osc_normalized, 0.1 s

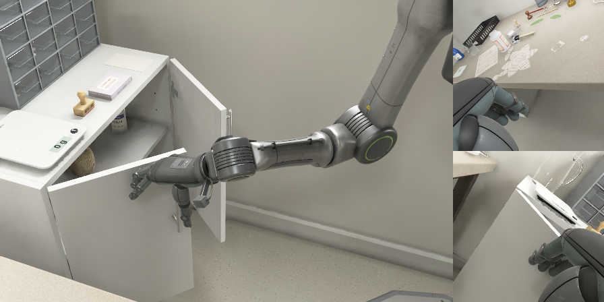R 577 -432 739, 17 -20 -97, 63 -74 26, 114, tips 18 -13 147, 25 124 148, 5 125 149, -15 125 145, -33 123 122. L 729 266 945, 0 0 -100, -100 0 0, 114, tips 18 13 147, 25 -124 148, 5 -124 149, -15 -125 145, -33 -123 122. Camera 789 361 1540, -33 -71 -62, -91 42 1

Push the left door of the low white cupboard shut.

[0.007, -0.092, -0.004, 0.000, 0.003, 0.019, -1.00, 0.000, 0.000, 0.000, 0.000, 0.000, 0.000, 0.000, 0.000, 0.000, 0.000, 0.000, 0.000, 0.000, 0.000, 0.000, 0.000, 0.000, 0.000, 0.000, 0.000, 0.000, -1.00, 0.000, 0.000, 0.000, 0.000, 0.000, 0.000, 0.000, 0.000, 0.000, 0.000, 0.000, 0.000, 0.000, 0.000, 0.000]
